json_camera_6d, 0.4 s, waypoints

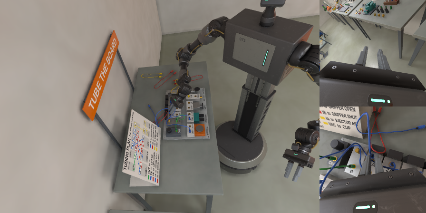R 82 35 1431, -45 75 48, -44 -65 62, 11. L 611 330 892, -40 91 -5, -36 -10 93, 28. Base. Camera 2083, -18 -61 -77
{"right": {"position": [0.082, 0.035, 1.431], "rotation": [-0.780, -0.065, -0.622, -0.437, -0.654, 0.617], "gripper": 0.011}, "left": {"position": [0.611, 0.330, 0.892], "rotation": [-0.842, -0.394, -0.368, -0.357, -0.104, 0.928], "gripper": 0.028}, "base": [0.000, 0.000, 0.000]}

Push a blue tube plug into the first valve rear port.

{"right": {"position": [0.082, 0.038, 1.436], "rotation": [-0.780, -0.065, -0.622, -0.437, -0.655, 0.617], "gripper": 0.000}, "left": {"position": [0.611, 0.330, 0.892], "rotation": [-0.842, -0.394, -0.369, -0.357, -0.105, 0.928], "gripper": 0.028}, "base": [0.000, 0.000, 0.000]}
